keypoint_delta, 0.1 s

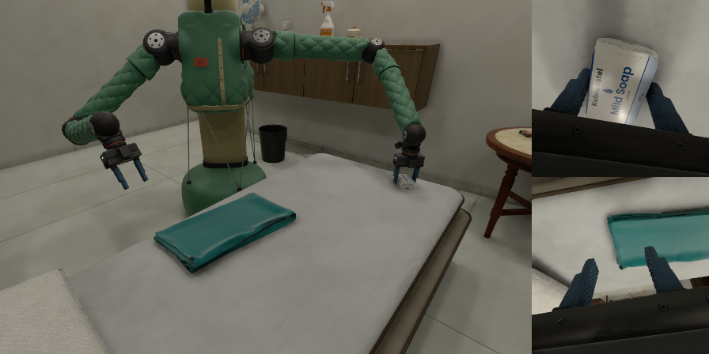R -441 433 867, 43 84 -33, 61 0 79, 58. L 596 591 1151, 1 100 0, 100 -1 -4, 68. Camera 614, -1 44 90, 100 2 0

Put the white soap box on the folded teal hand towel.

R500500500500500500500500500 L500500500494501501503500500
